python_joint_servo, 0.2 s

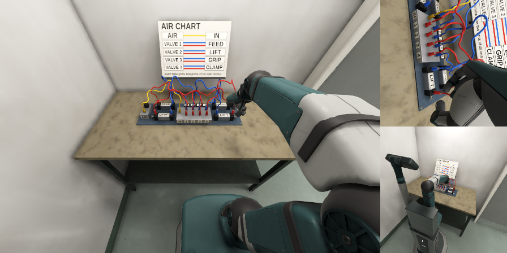R joints 6 -15 122 36 -45, 470 -56 1068, 10 -44 -89, 86 48 -14, 10, tips 17 29 106, 17 65 108, 6 44 74. Torso joints 524. Base. Head 0 49. Camera 18 172 1473, 66 0 -75, -1 -100 0
arm.servo_j([0.104, -0.254, 2.124, 0.626, -0.792])
arm.gripper.move(0.010)
arm.move_thumb(0.017, 0.029, 0.106)
arm.move_index(0.017, 0.065, 0.108)
arm.move_middle(0.006, 0.044, 0.074)
torso.move(0.524)
base.move(0.000, 0.000, 0.000)
head.move(-0.007, 0.849)

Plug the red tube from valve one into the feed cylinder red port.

arm.servo_j([0.251, -0.257, 2.176, 0.622, -0.787])
arm.move_middle(0.006, 0.043, 0.074)
head.move(-0.008, 0.849)
